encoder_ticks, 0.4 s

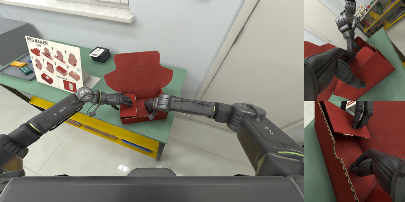R joints 55 28 -87 101 34 -53 41, 470 16 774, 0 0 -100, 74 67 0, 0, tips 12 41 102, 18 38 104, 6 41 104, -11 42 102, -23 44 92. L joints 30 54 -47 102 -75 48 111, 461 151 833, 17 -30 -94, -10 94 -32, 67, tips 13 3 104, 18 -77 105, 3 -75 104, -11 -75 102, -23 -76 91. Torso joints 702. Base. Head 0 54. Camera 121 1 1362, 58 0 -81, 0 -100 0
2679,2365,1058,3194,2432,1449,2517,0,12,41,102,18,38,104,6,41,104,-11,42,102,-23,44,92,2394,2667,1512,3208,1190,2599,3308,67,13,3,104,18,-77,105,3,-75,104,-11,-75,102,-23,-76,91,702,0,0,2048,2047,2666

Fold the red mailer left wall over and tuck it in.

2675,2364,1055,3183,2434,1456,2513,0,17,68,84,16,22,95,4,32,99,-11,43,102,-23,45,92,2398,2661,1505,3201,1181,2602,3313,56,12,-4,105,18,-72,105,4,-73,106,-11,-74,102,-23,-76,91,701,0,0,2048,2046,2666
